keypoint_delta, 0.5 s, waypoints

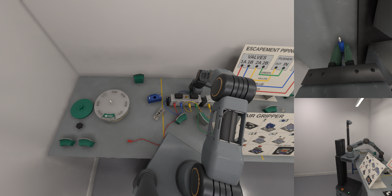R 345 721 461, 0 100 0, -2 0 -100, 12. Base. Head 35 60. Camera 734, 0 87 50, 100 0 0

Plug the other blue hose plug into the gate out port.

R466331478492500494502501518 B500500500
